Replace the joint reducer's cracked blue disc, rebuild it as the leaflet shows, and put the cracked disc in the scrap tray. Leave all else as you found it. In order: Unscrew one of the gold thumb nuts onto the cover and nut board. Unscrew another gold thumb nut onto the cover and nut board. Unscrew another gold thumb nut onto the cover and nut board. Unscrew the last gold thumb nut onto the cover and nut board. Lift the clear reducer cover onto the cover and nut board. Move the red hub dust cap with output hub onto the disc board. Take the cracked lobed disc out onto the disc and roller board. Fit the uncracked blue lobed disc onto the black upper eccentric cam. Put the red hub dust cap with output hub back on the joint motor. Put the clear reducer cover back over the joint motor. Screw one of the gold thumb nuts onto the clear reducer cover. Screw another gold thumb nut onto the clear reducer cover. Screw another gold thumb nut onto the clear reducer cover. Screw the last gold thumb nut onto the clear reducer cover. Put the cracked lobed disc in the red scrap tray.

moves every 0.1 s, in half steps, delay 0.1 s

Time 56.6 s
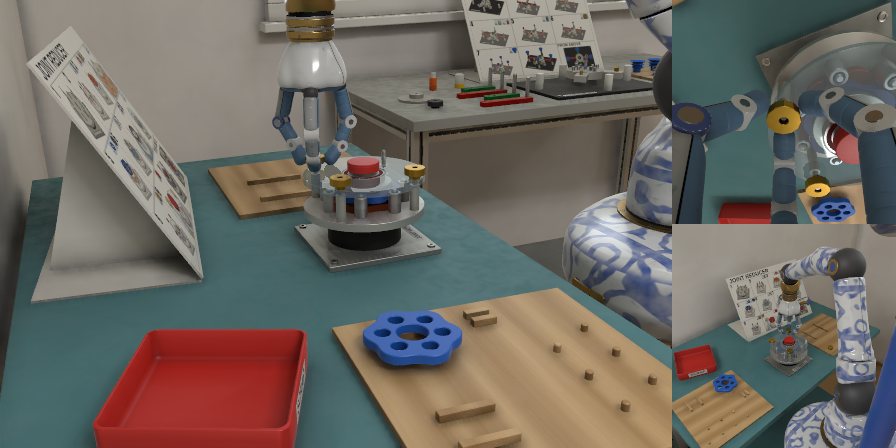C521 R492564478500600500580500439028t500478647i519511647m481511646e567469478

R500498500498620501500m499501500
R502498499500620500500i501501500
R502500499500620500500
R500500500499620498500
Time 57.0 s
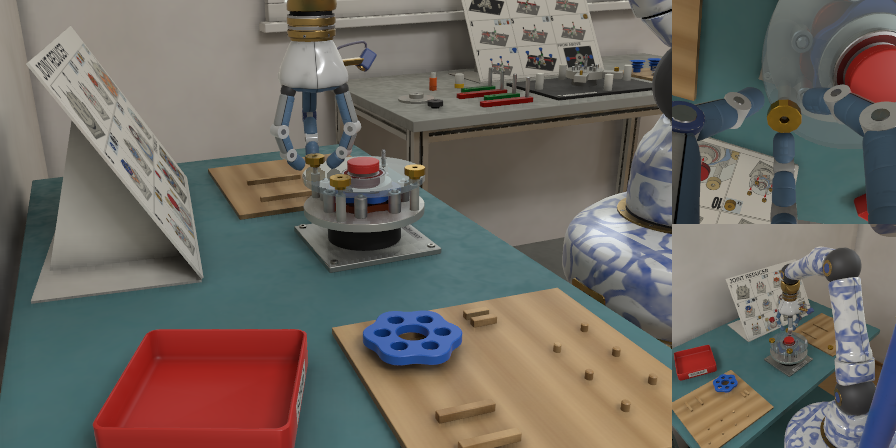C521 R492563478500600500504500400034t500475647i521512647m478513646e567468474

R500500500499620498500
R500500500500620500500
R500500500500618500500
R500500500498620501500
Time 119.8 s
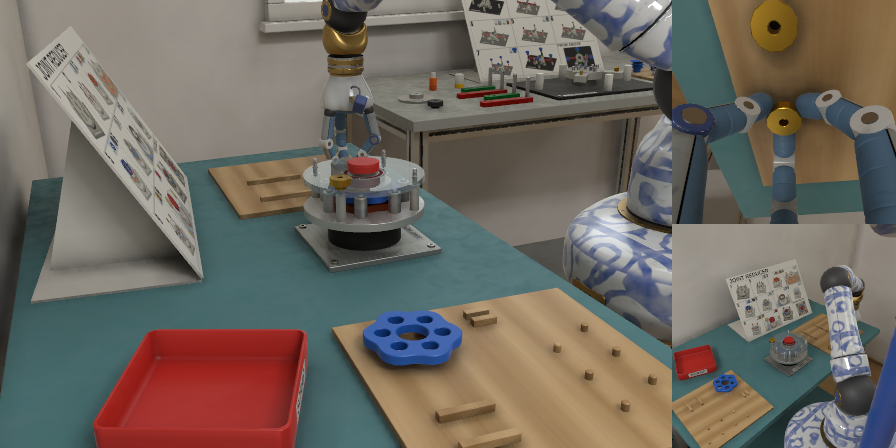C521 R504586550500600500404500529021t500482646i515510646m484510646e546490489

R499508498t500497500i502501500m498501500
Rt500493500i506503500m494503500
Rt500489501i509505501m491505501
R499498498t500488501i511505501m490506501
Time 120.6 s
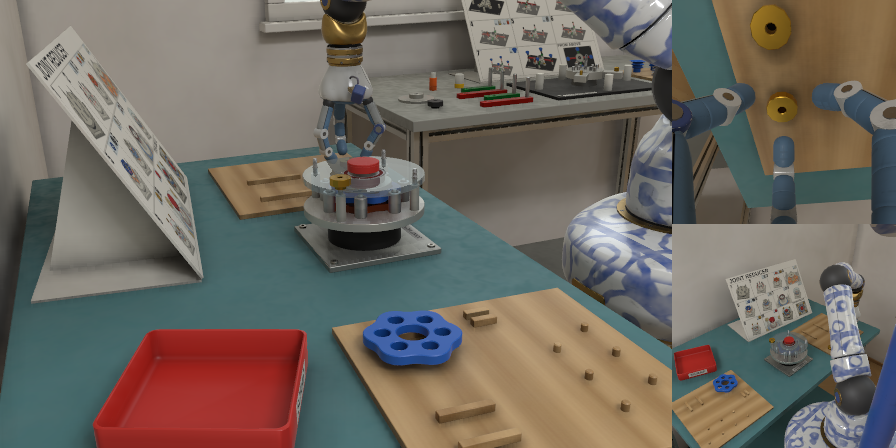C521 R503580548500600500405500532048t500468647i528516647m473516647e547488487

R496434406500556500500
R496442390499568498500e527460410
R497444384499572498500m501499500e529466409
R496448383499570498500e535470415
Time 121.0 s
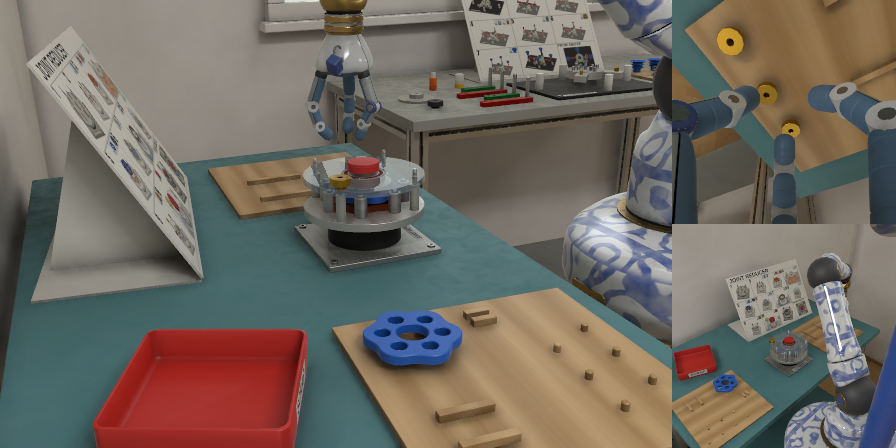C521 R503566528499600501427499569041t500472646i525514647m475515647e553478471

R496450380497570499500e541474421
R495458378497570499500
R495470374497572499500
R495482374499572498500
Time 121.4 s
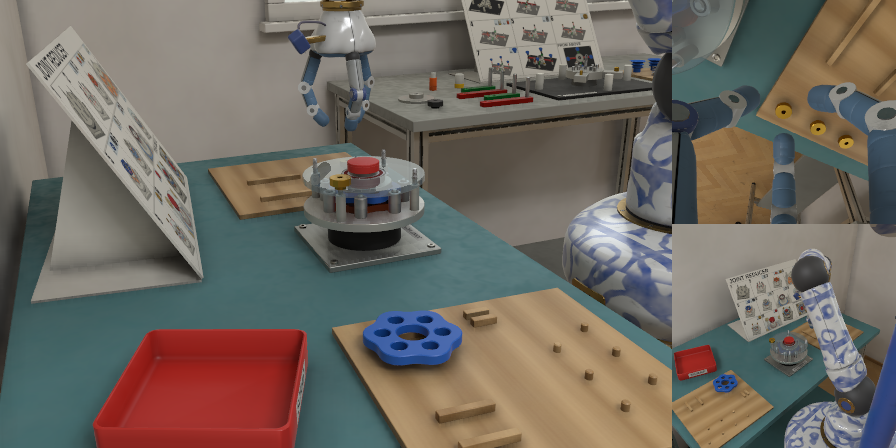C521 R502556502499600501472499596041t500472646i525514647m476514647e562472454

R496490371499572498500
R496494371497572499500e529508426
R497496373497570499500e527516425
R496502380497568499500e521522428
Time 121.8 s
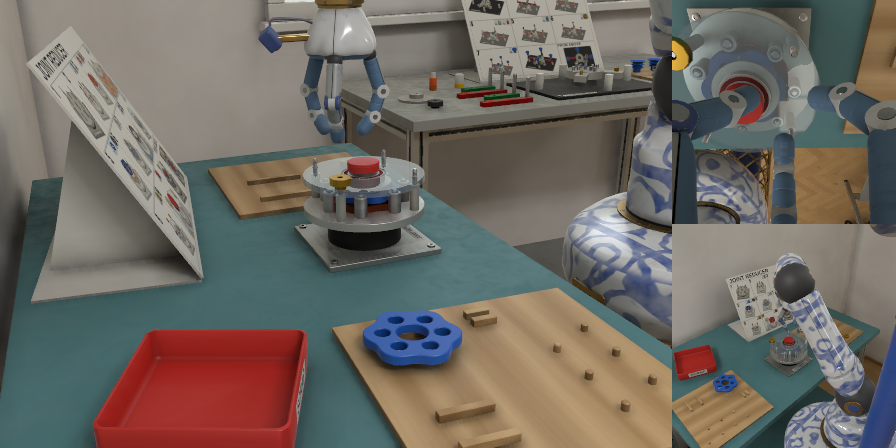C521 R501554475500600500525500597041t500472646i525514647m476514647e570471438

R497516396499562498500e515526437
R498528424499550498500e506526449
R498536459498530501500
R500536488498514501500
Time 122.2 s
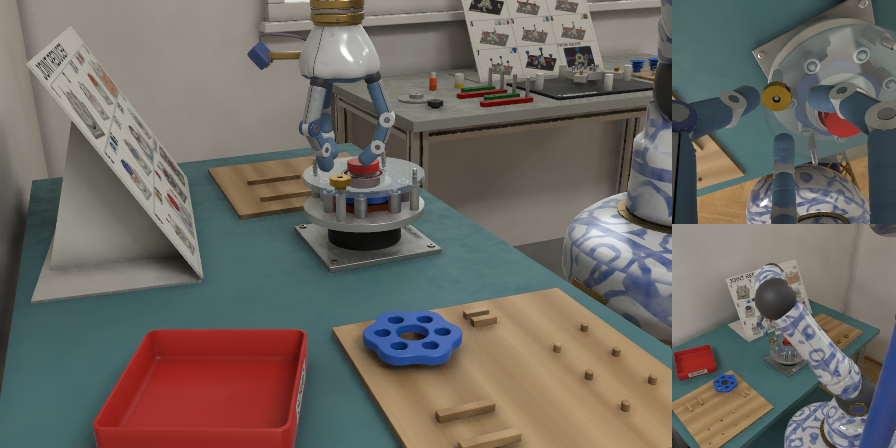C521 R501558455500600501562499579041t500472646i525514647m476514647e573477424

R502532499
R500522500
R500510500
hold
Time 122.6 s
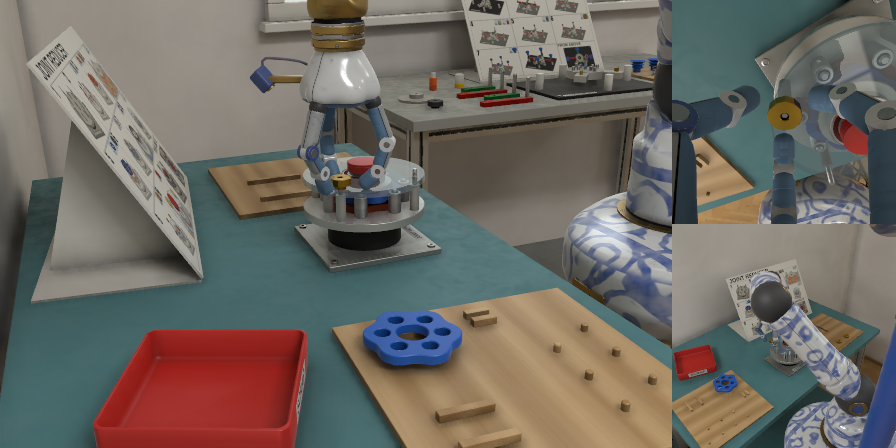C521 R501564454500600500564500576040t500472646i525514647m476514647e572479422

hold
Rt500505500i495498500m504497500
hold
Rt500505500i495498500m505497500
Rt500505500i496497500m504498500
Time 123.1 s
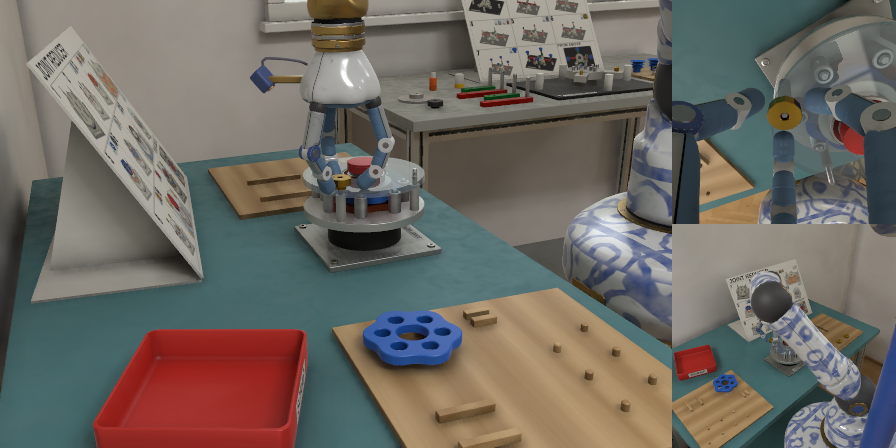C521 R501564454500600500564500576033t500476646i521513647m479512647e572479422

Rt500505500i496497500m504498500
Rt500505500i496497500m504498500
Rt500501500i498499500m504498500
Rt500499500i501500500m504498500
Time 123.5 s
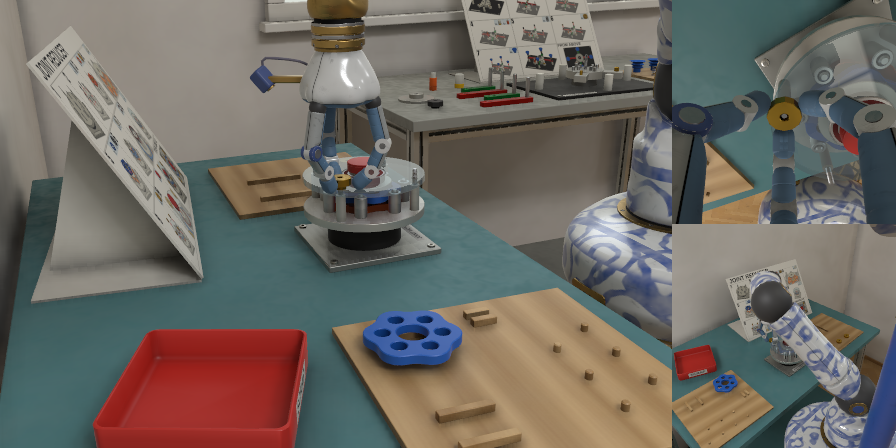C521 R501564454500600500564500576024t500480647i518511647m483510647e572479422

Ri501500500m504498500
Rt500505498i495497498m504498498
Rt500511496i488493495m510494495
Rt500515493i481489490m516491490
R498502501500474500500t500515493m517490490
R498502501500432500500
R498500501500398500500t500511495i487489492m514493492
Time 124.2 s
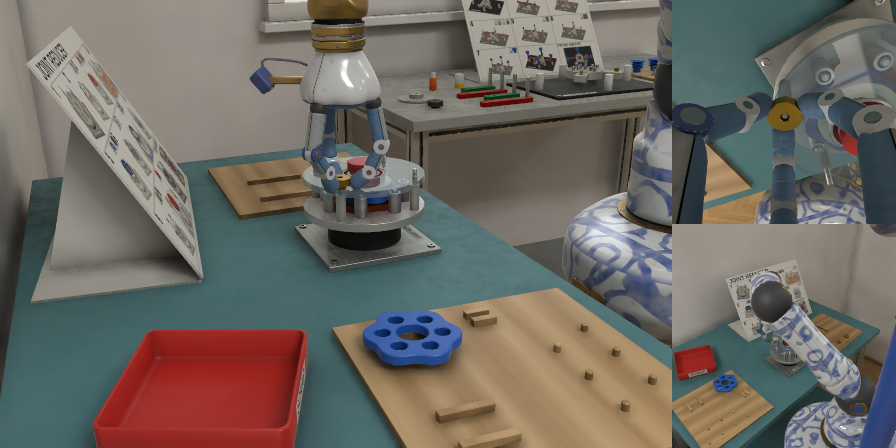C521 R501564454500600500559500581020t500482646i516511646m485508646e572478423

R500500500500382500500t500513495i487487492m516494492
R500500500500382500500t500513494i487485491m518494491e504478537
R499500498500380500500m518493490
R499500498500380500500
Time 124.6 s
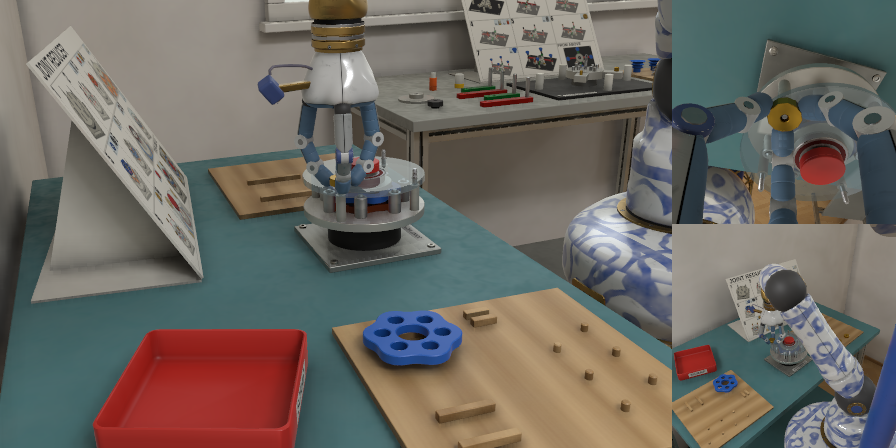C521 R501564455500600500482500598020t500482646i515512646m485508646e573473431

R499500498500378500500
R499500498500380500500
R499500498500378500500
R500500500500378500500e502490527
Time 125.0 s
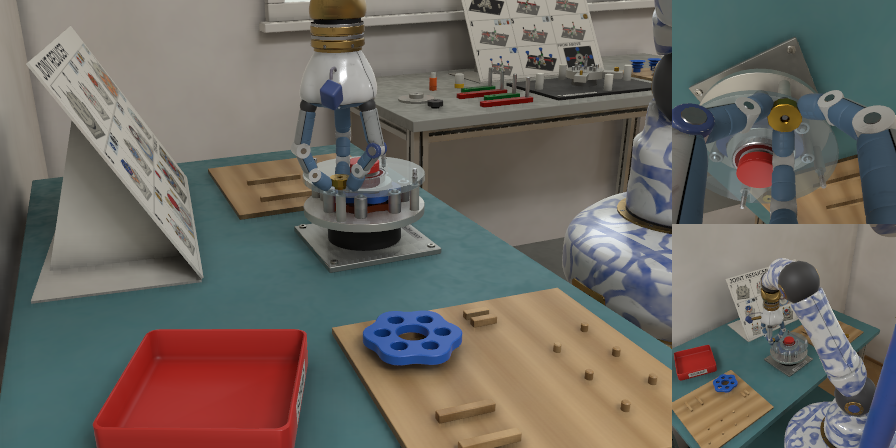C521 R500564455500600500412500548020t500482646i515511646m485508646e574469440

R499500498501380502500
R501500497501380502500
R502500499502380499500m519493490
R500500500502380499500
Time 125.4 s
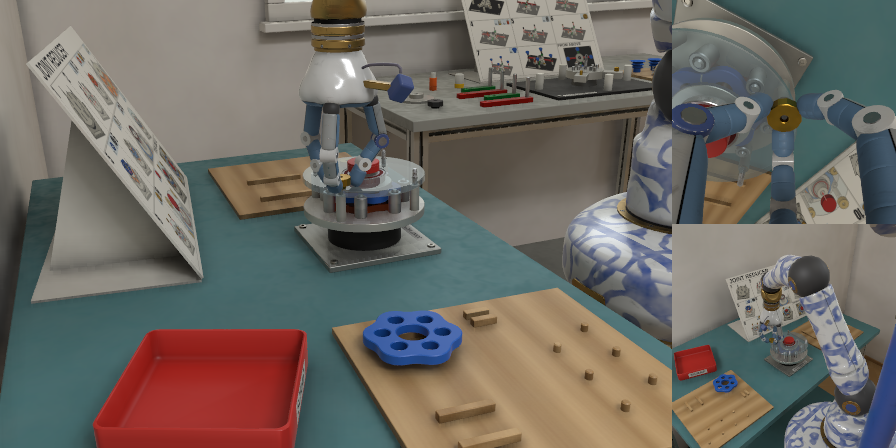C521 R500564455499600500408499460020t500482646i515511646m485508646e574467446

R502500499500378500500
R502500499500378500500
R502500499502380499500e498498515
R501500502502380499500
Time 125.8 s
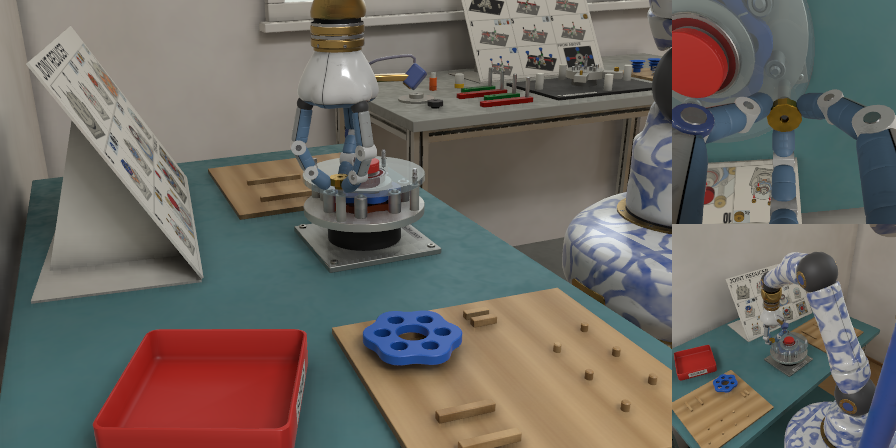C521 R500564455499600500473500404020t500482646i516510646m485508646e574466452

R501500502500380500500
R501500502500380500500
R501500502500378500500
R501500502500384500500
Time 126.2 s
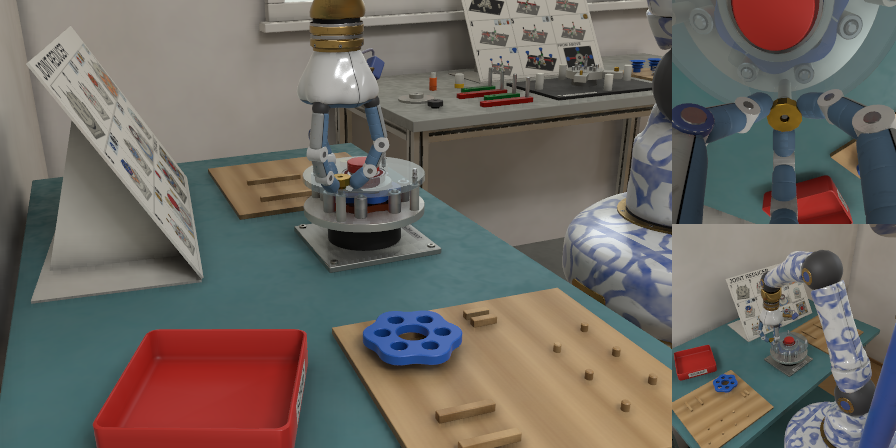C521 R500564454500600500559500420020t500482646i516510646m485508646e573465456

R501500502501386502500
R499500503501414502500e500498504
R499500503500458500500
hold
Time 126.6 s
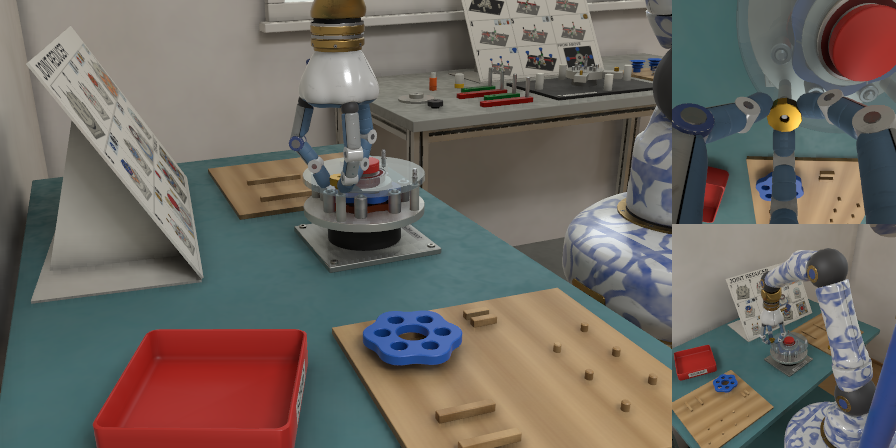C521 R500564454500600499599500485020t500482646i516510646m485508646e573465458

hold
Rt499510496i489490494m514495493
R499500503500504500500t500503499i496496498m505498498
R499500503500506500500t500499500i501500500m499500500
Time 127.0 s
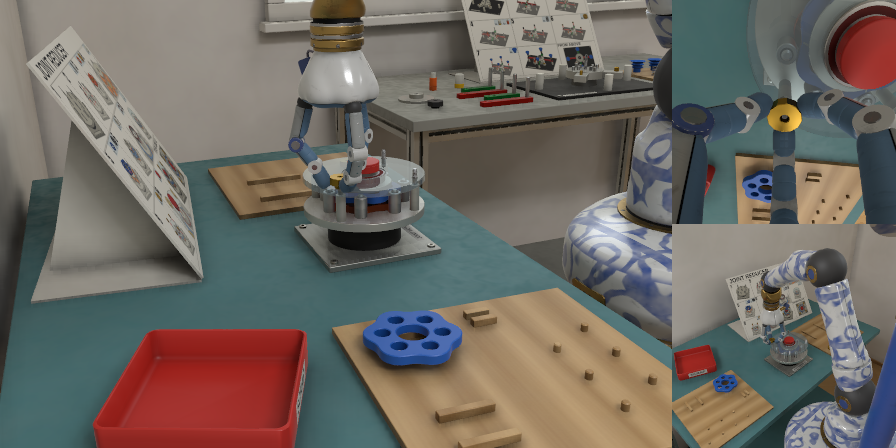C521 R500564454500600499600500490020t500482646i516510646m485509646e573465458

R499500503500514500500t500499500i501500500m499501500
R499500503500548500500t500498500i502500500m499501500
R499500503500586500500t500498500i502501500m499501500
R500500500500608500500t500496500i503502500m498501500
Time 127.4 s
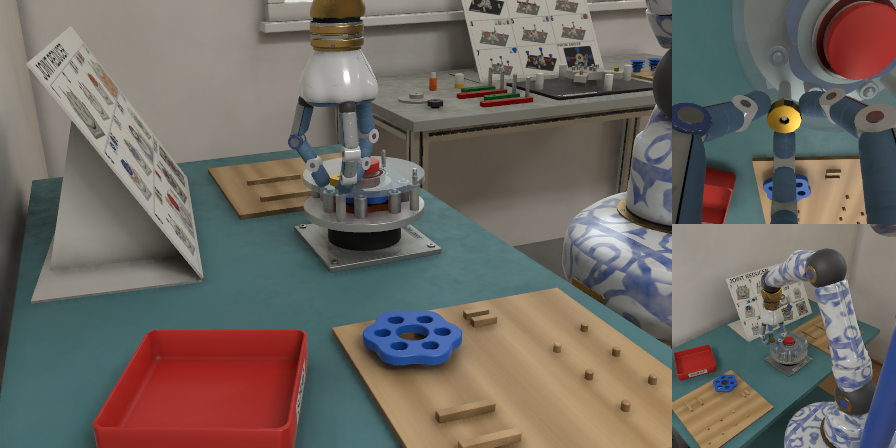C521 R500564455500600499594500466025t500480647i518511646m482511647e573465458

R500500500500618500500i502501500m498501499
R500500500499622498500
R500500500499620498500m498501500
R500500500500618500500i501500500
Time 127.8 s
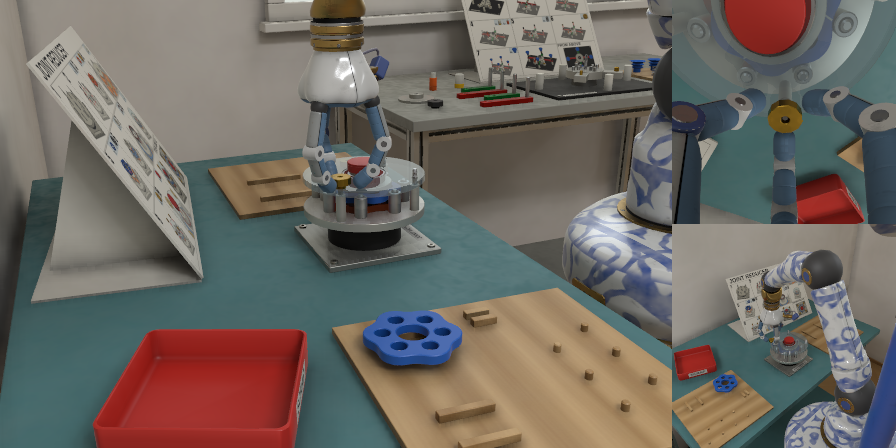C521 R500564455500600500534500406031t500476647i520512646m481512646e573465455

R502500499500620500500t500499500m498501501e503504475
R500500500500620500500i501500500
R499500498498620501500
R500500500498620501500
